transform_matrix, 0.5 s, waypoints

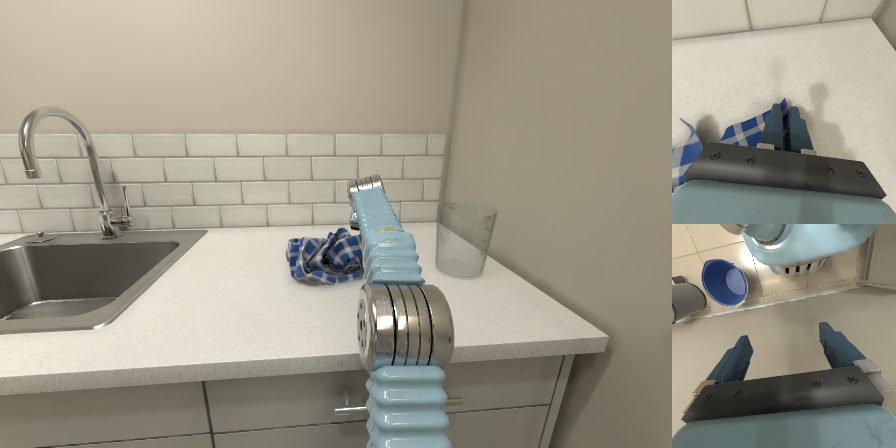R 313 -138 941, 0 0 -100, 0 100 0, 94. L 151 841 941, 24 71 -66, 92 -37 -7, 12. Camera -20 94 1203, 9 95 -29, 100 -9 0
right matrix: -1.000 0.000 -0.002 0.313 0.000 1.000 0.000 -0.138 0.002 0.000 -1.000 0.941; gripper: 0.094
left matrix: 0.296 0.925 0.240 0.151 0.592 -0.375 0.714 0.841 0.750 -0.069 -0.658 0.941; gripper: 0.012

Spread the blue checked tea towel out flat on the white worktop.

right matrix: -1.000 0.000 -0.001 0.313 0.000 1.000 0.000 -0.138 0.001 0.000 -1.000 0.941
left matrix: 0.234 0.928 0.289 0.147 0.576 -0.372 0.728 0.846 0.783 -0.004 -0.622 0.934; gripper: 0.034
